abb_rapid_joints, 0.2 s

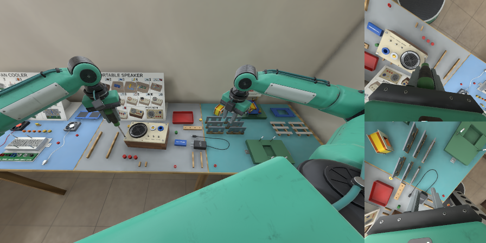R joints 76 79 -73 128 90 -94 -61, 424 -373 188, 0 0 -100, -94 -34 0, 30. L joints 87 34 -78 103 90 -101 -112, 562 128 232, -2 1 -100, 2 100 1, 29. Torso joints 632. Base. Head -20 49. Camera 128 -28 618, 62 -23 -75, -34 -94 0
T_ROB_R: MoveAbsJ [76.2,78.9,-73.5,128.4,89.9,-93.9,-60.7], vmax, fine, tool0;
T_ROB_R: g_MoveTo 30.0;
T_ROB_L: MoveAbsJ [86.8,34.3,-78.0,103.4,90.4,-101.2,-112.1], vmax, fine, tool0;
T_ROB_L: g_MoveTo 28.8;
Set_torso [632.3];
Set_base [0.0,0.0,0.0];
Set_head [-20.1,48.7];

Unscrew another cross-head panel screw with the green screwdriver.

T_ROB_L: MoveAbsJ [86.4,34.2,-77.7,103.5,89.9,-101.7,-133.6], vmax, fine, tool0;
T_ROB_L: g_MoveTo 0.0;
Set_base [0.0,-0.2,0.0];
Set_head [-20.2,48.7];
